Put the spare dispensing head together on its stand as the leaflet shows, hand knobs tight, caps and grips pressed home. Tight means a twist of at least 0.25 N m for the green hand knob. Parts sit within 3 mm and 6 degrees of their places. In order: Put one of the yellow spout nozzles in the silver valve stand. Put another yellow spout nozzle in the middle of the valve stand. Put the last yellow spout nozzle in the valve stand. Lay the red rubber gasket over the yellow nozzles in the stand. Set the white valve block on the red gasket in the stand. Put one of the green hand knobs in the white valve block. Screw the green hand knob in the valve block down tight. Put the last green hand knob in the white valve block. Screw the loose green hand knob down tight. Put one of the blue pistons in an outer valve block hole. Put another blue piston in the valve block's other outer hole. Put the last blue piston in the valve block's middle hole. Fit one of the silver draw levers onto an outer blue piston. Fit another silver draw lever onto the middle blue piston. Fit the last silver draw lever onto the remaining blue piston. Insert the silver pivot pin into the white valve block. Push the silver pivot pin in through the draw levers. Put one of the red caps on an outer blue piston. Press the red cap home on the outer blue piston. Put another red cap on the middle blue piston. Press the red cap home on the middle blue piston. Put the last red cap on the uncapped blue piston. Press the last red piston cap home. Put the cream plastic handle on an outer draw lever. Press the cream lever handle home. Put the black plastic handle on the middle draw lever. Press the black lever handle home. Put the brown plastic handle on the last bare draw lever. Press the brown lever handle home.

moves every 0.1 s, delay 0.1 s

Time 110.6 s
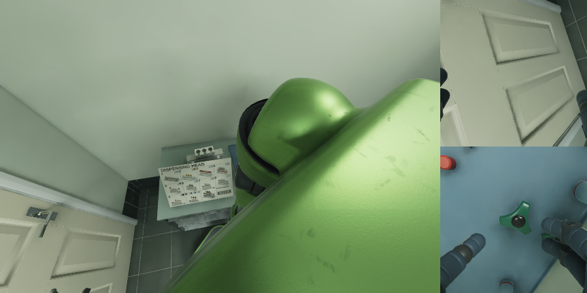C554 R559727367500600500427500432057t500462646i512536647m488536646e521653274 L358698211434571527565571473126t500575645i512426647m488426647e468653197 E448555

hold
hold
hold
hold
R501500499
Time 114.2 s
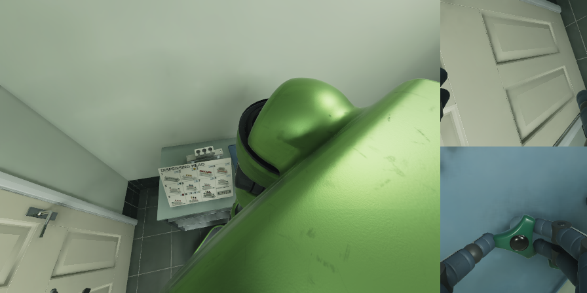C554 R559736366500600500427500432036t500474644i512527647m488527646e521653276 L358698210434571527565571473126t500575645i512426647m488426647e468653197 E448555

R500489499
R500483499
R500476498500499500500
R500469499
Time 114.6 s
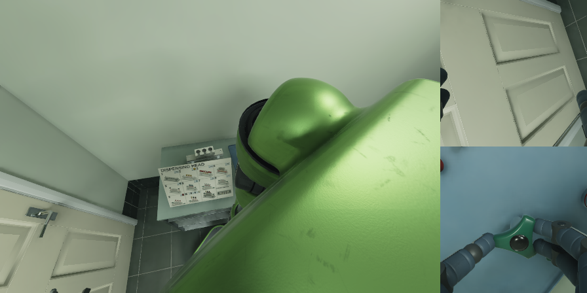C554 R559731366500600500427500432036t500474644i512527647m488527646e521653274 L358698210434571527565571473126t500575645i512426647m488426647e468653197 E448555

R499462500
R498457503500499500500
R492455507500498500500
R486457512500496500500
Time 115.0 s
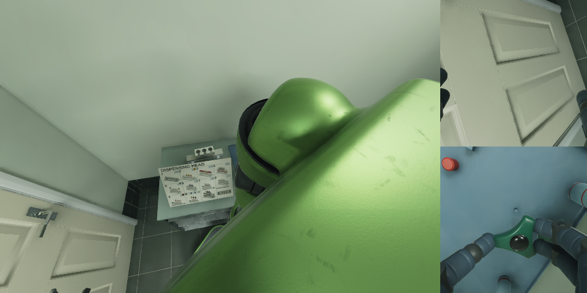C554 R558719367501600500428501431036t500474644i512527647m488527646e520653272 L358698210434571527565571473126t500575645i512426647m488426647e469653197 E448555

R478466517500493500500
R472476521500491500500
R467486525500489500500
R465492527500489500500
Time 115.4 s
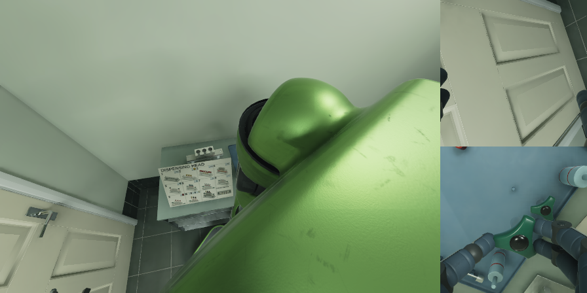C554 R550709373501600500434501425036t500474644i512526647m488527646e522653275 L358698211434571527565571473126t500575645i512426647m488426647e468653197 E448555

R463495528500488501500
R463495529500488501500
R463495529500488501500
R463495530500488500500
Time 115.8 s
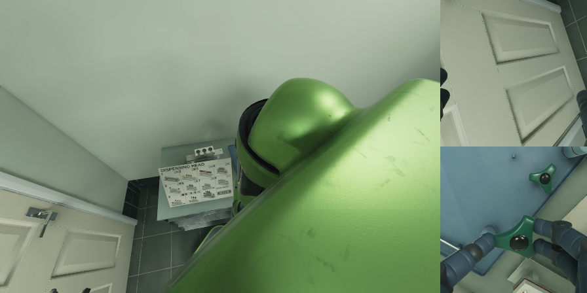C554 R538708382501600500445501416036t500474644i512526647m488527646e524654281 L358698210434571527565571473126t500575645i512426647m488426647e469653197 E448555

R464495531500489500500
R465495531500489501500
R465495530500489501500
R464495529500488501500
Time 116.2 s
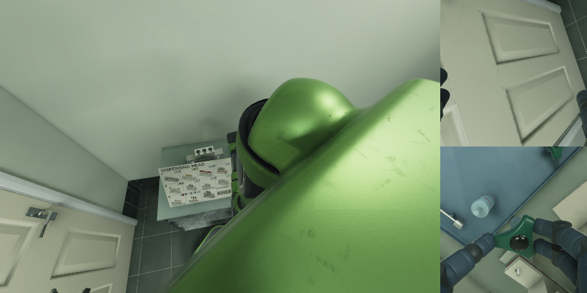C554 R526707393501600500456500410036t500474644i512526647m488527646e524654291 L358698210434571527565571473126t500575645i512426647m488426647e469653197 E448555

R461497527500487501500
R459500525500487501500
R458504522500486502500
R459506520500486502500
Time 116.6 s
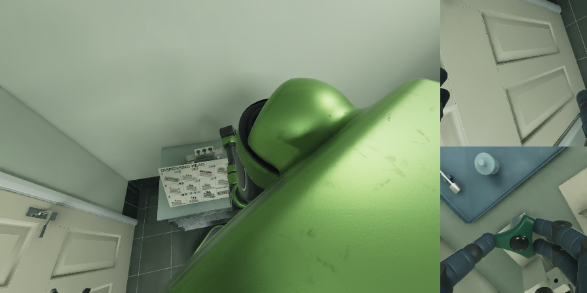C554 R512707401500600500470500405036t500474644i512526647m488527646e522653299 L358698210434571527565571473126t500575645i512426647m488426647e469653197 E448555

R463509516500487502500
R469511512500489502500
R479515507
R489516504500496501500
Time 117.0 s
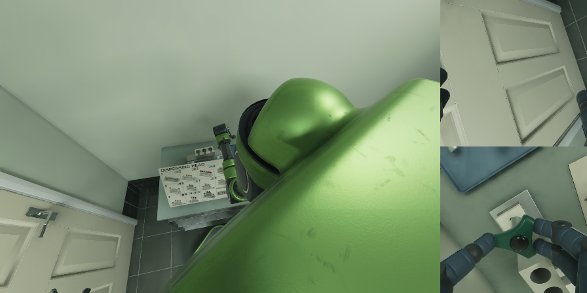C554 R501710406499600499483499402035t500474644i512526647m488527646e520651305 L358698210434571527565571473126t500575645i512426647m488426647e469653197 E448555

R496515502
R499511501
R500506500
hold
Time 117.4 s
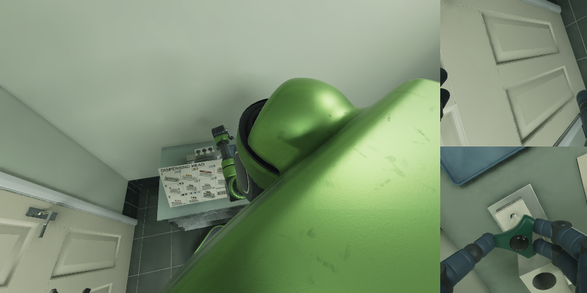C554 R500715407499600499484498401035t500474644i512526647m488527646e519651306 L358698210434571527565571473126t500575645i512426647m488426647e469653197 E448555

R500500499
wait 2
R501499500t500524491m500478492
R501500500
R501500501
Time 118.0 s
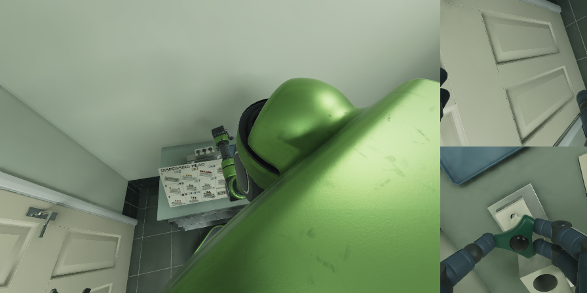C554 R500715407498600499484499401035t500474645i512526646m488527646e519651307 L358698210434571527565571473126t500575645i512426647m488426647e469653197 E448555

hold
R501500500
hold
hold
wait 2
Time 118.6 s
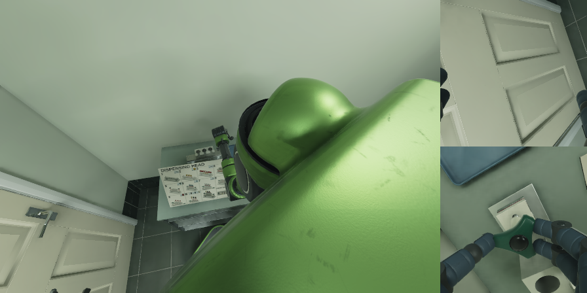C554 R500716407498600499484499401035t500474645i512526646m488527646e519651307 L358698210434571527565571473126t500575645i512426647m488426647e469653197 E448555

hold
R501500500
R501501499
R501502499
R500502499
R500502499
R500502499
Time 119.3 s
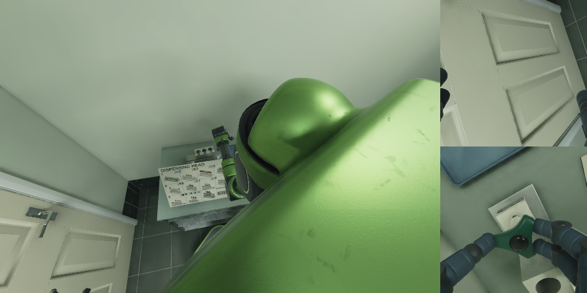C554 R500717407498600499484499401035t500474645i512526646m488527646e519651307 L358698210434571527565571473126t500575645i512426647m488426647e469653197 E448555

hold
hold
hold
R500500499
R500501499
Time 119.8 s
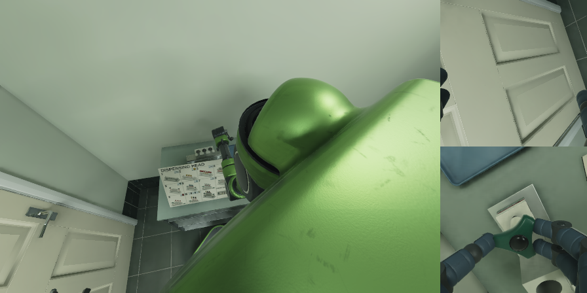C554 R500717407498600499484499401035t500474645i512526646m488527646e519651307 L358698210434571527565571473126t500575645i512426647m488426647e469653197 E448555

R500502499
R500503499
R501503499
R501504498
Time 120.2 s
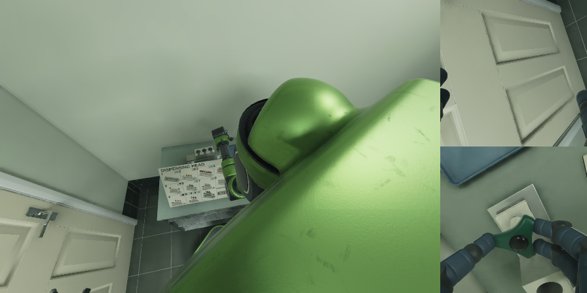C554 R500718407498600499484499401035t500474645i512526646m488527646e519651307 L358698210434571527565571473126t500575645i512426647m488426647e469653197 E448555

hold
R501502498
hold
hold
R501500499500503500500
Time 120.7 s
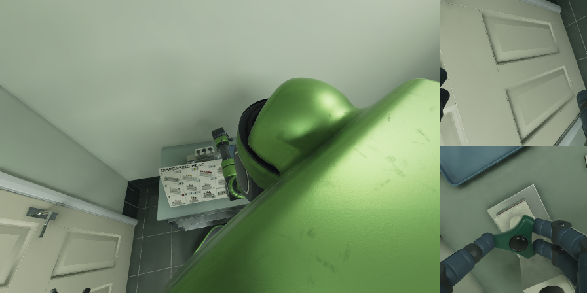C554 R500719407498600499484499401035t500473645i512526646m488526646e519651307 L358698210434571527565571473126t500575645i512426647m488426647e469653197 E448555

R501500499500506500500
R501500499500513500500
R501500499500519500500
R502500499500523500500
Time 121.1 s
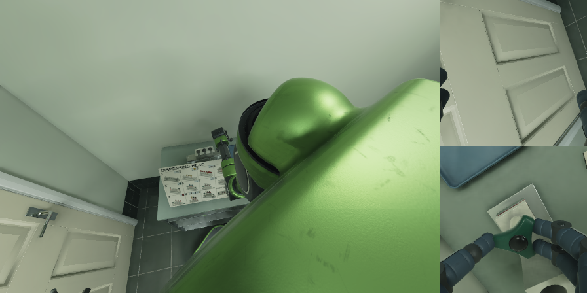C554 R500719407498600499476499403035t500473645i512526646m488526646e518651308 L358698210434571527565571473126t500575645i512426647m488426647e469653197 E448555

R502500499500524500500
R502500499500525500500
R502500499500525500500
R502499499500525500500
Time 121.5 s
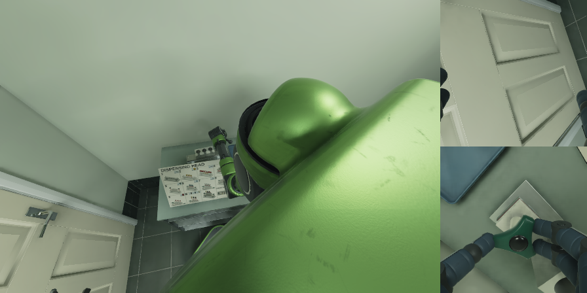C554 R501719407498600500450499413035t500473645i512526646m488526646e517650310 L358698210434571527565571473126t500575645i512426647m488426647e469653197 E448555

R502499499500525500500
R502499498500526500500
R502499498501526500500
R502499498501525500500
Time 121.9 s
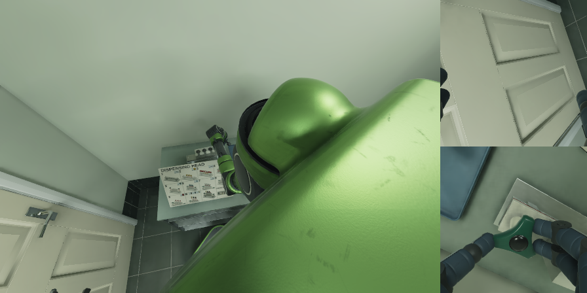C554 R501719407498600500428499431035t500473645i512526646m488526646e515649314 L358698210434571527565571473126t500575645i512426647m488426647e469653197 E448555

R501499498500525500500
R501500498500525500500
R502500498500525500500
R502500498500525500500
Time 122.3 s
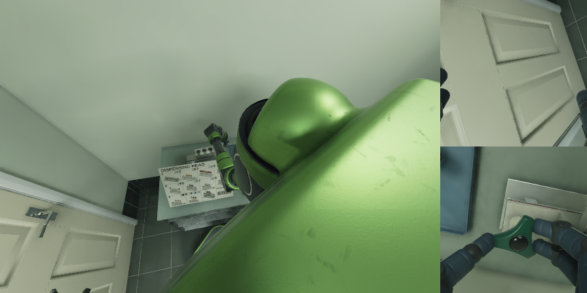C554 R501719407498600501411499454035t500473645i512526646m488526646e514647317 L358698210434571527565571473126t500575645i512426647m488426647e469653197 E448555

R502499498500525500500
R501500497500525500500
R501500497500525500500
R501499497500525500500
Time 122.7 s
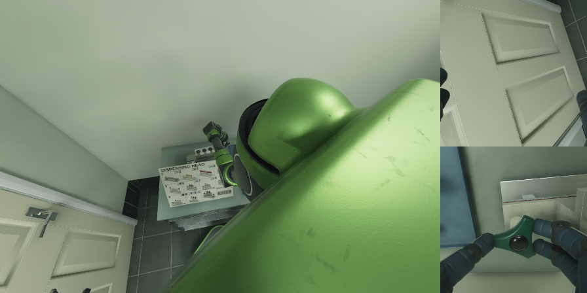C554 R501719406499600502402499481035t500473645i512526646m488526646e512645322 L358698210435571527565571473126t500575645i512426647m488426647e469653197 E448555

R501499497500525500500
R502499498500525500500
R502499498500526500500
R502499498500526500500
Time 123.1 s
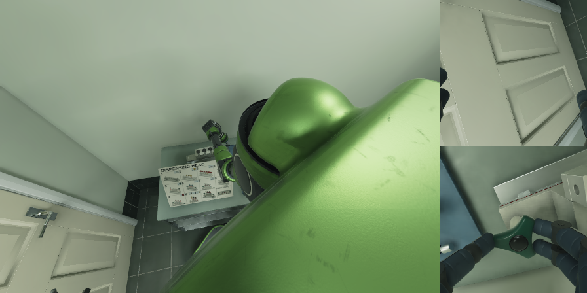C554 R501719406499600503400499509035t500474645i512526646m488526646e511643326 L358698210434571527565571473126t500575645i512426647m488426647e469653197 E448555

R502499497500525500500
R502499497500525501500
R502499497500525501500
R502499497500525500500t500524492m500477492
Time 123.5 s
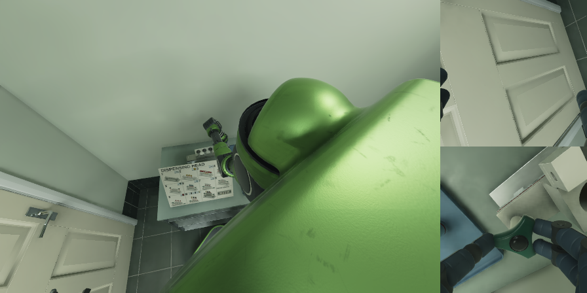C554 R502719405500600503407499537035t500474644i512526646m488527646e511641331 L358698210435571527565571473126t500575645i512426647m488426647e469653197 E448555

R501499497500525500500
R501499497500520500500
R501499498500515500500
hold
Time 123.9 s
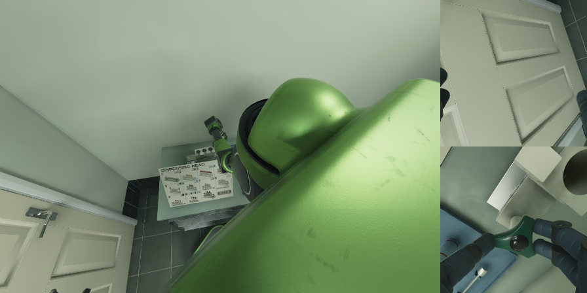C554 R501719405501600503419499559035t500474645i512526646m488527646e510638334 L358698210434571527565571473126t500575645i512426647m488426647e469653197 E448555

R502499498
hold
hold
Rt500512497i500488497m500488497
Rt500499500i500499500m500499500
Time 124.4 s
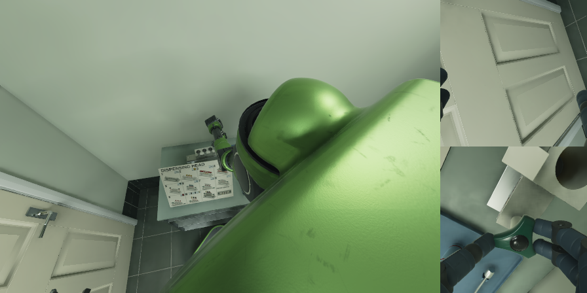C554 R501719405501600503423499563036t500474645i512527646m488527646e510638335 L358698210435571527565571473126t500575645i512426647m488426647e469653197 E448555

Rt500498500i500501500m500501500
Rt500497500i500502500m500502500
Rt500496500i500502500m500502500
Rt500493500i500506500m500506500
Rt500493501i500506500m500506500
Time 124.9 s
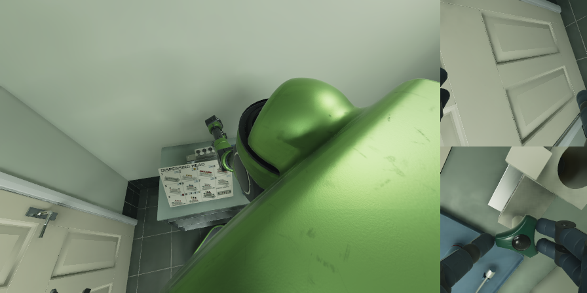C554 R502719405501600503423499563044t500470645i512531647m488531647e510638335 L358698210434571527565571473126t500575645i512426647m488426647e469653197 E448555

Rm500506500
Ri500502500m500502500
Rm500499500
R500497499m500499500
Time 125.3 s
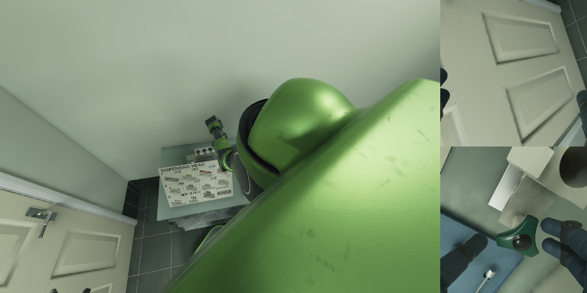C554 R501719405501600503422499563055t500464646i512536647m488537647e510638335 L358698210434571527565571473126t500575645i512426647m488426647e469653197 E448555

R500494499m500499500
R500490499499500501500
R500487499
R500486499499497500500
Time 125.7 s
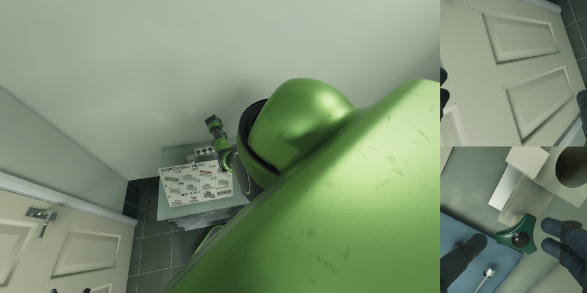C554 R501717405500600502422499563055t500464646i512536647m488536647e510638334 L358698210434571527565571473126t500575645i512426647m488426647e469653197 E448555

R500488499499491500500
R500491499499484499500
R500495499499479500500
R500497499499477499500
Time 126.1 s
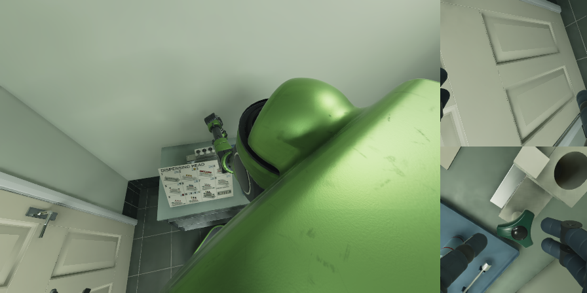C554 R501714405500600501414500552055t500464646i512536647m488536647e510640332 L358698210434571527565571473126t500575645i512426647m488426647e469653197 E448555

R501498500500476500500
R501499500500476500500
R501499500500476500500
R500499500500476499500
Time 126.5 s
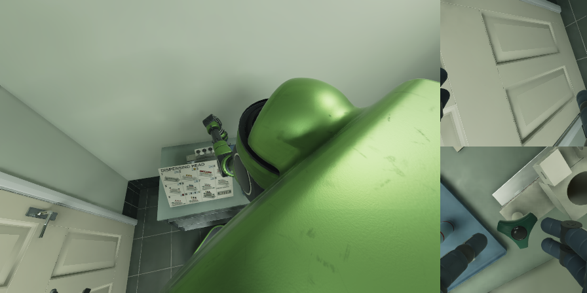C554 R501714405500600500404500527055t500464646i512536647m488536647e511642329 L358698210434571527565571473126t500575645i512426647m488426647e469653197 E448555

R500499500500476499500
R500499500500476500500
R501499501500476500500
R501499500500476500500
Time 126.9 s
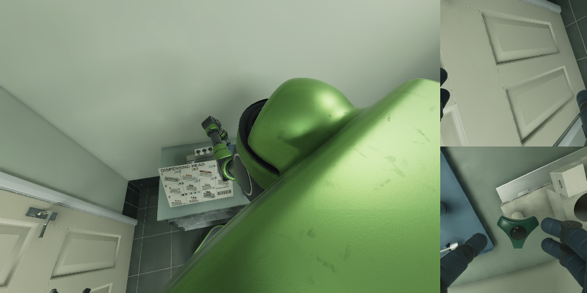C554 R501714406500600500400500500055t500464646i512536647m488536647e511644325 L358698210434571527565571473126t500575645i512426647m488426647e469653197 E448555

R501500500500476500500
R500499500500476500500
R500500500500476500500
R500499500501476500500
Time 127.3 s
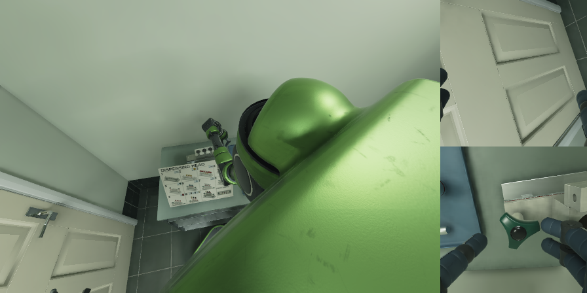C554 R501714406500600500404500473055t500464646i512536647m488536647e512646321 L358698210434571527565571473126t500575645i512426647m488426647e469653197 E448555

R500499499501476500500
R500499499501476500500
R499499500500476500500
R500500500500476500500
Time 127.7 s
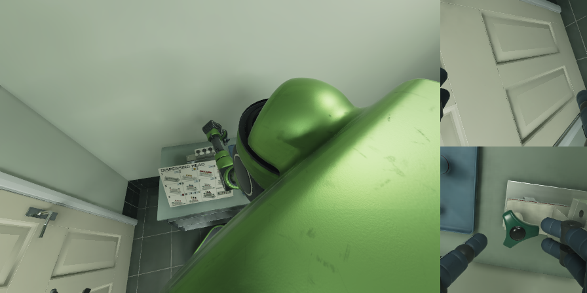C554 R501714406501600500415501447055t500464646i512536647m488536647e514648316 L358698210434571527565571473126t500575645i512426647m488426647e469653197 E448555

R500500500500476500500
R500500500501476500500
R500499500501476500500
R499499499500476500500
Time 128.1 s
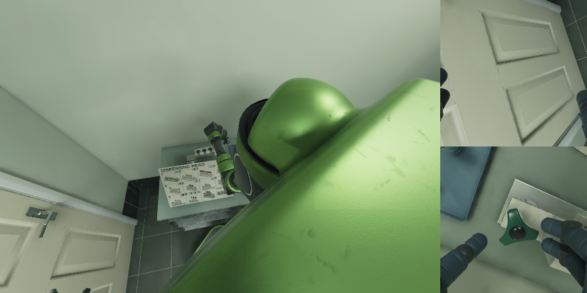C554 R501714407501600500432501426055t500464646i512536647m488536647e516649312 L358698210434571527565571473126t500575645i512426647m488426647e469653197 E448555

R499499499500476500500
R499499500500476500500
R500499499500476500500
R500500500501476500500
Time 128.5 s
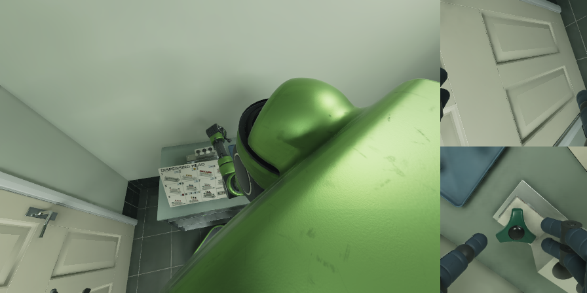C554 R500714407501600500455500411055t500464646i512536647m488536647e517650309 L358698210434571527565571473126t500575645i512426647m488426647e469653197 E448555

R500501500501476501500
R500504499500478501500
R500506499500482500500
R500508500500488500500
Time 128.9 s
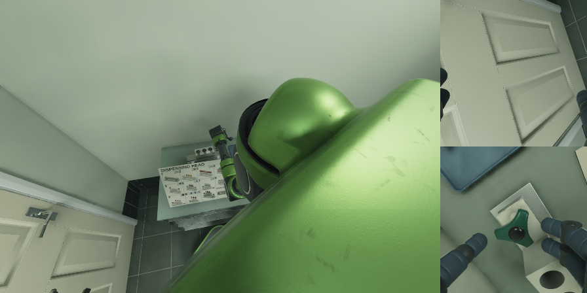C554 R500715407501600500479500402055t500464646i512536647m488536647e519651307 L358698210434571527565571473126t500575645i512426647m488426647e469653197 E448555

R500509500
R500510499
R500509499
R501507498
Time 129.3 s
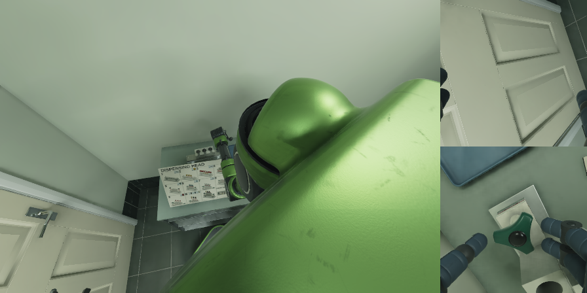C554 R500718407501600500484500401055t500464646i512536647m488536647e519651307 L358698210434571527565571473126t500575645i512426647m488426647e469653197 E448555

hold
hold
R500500499
Rt500505500i500495500m500495500
hold
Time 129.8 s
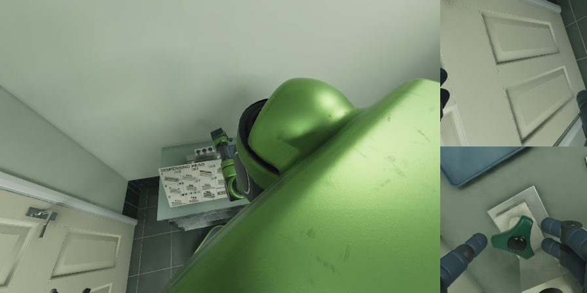C554 R500720407501600500484500401054t500464646i512536647m488536647e519651307 L358698210434571527565571473126t500575645i512426647m488426647e469653197 E448555

Rt500505500i500495500m500495500
Rt500505500i500495500m500495500
Rt500505500i500495500m500495500
Rt500501500i500495500m500495500
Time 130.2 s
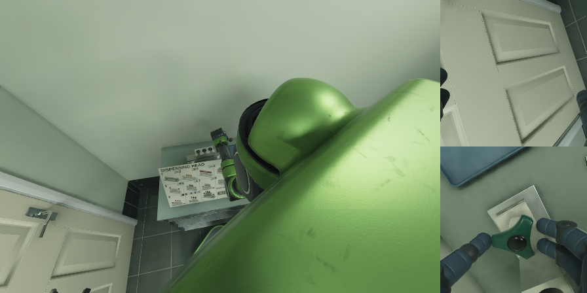C554 R500720407501600500484500401043t500470646i512530647m488530647e519651307 L358698210434571527565571473126t500575645i512426647m488426647e469653197 E448555

Ri500495500m500495500
Ri500495500m500499500
Rt500506498i500497499m500497499
Rt500517495i500490497m500489497
Rt500527490i500483494m500482494
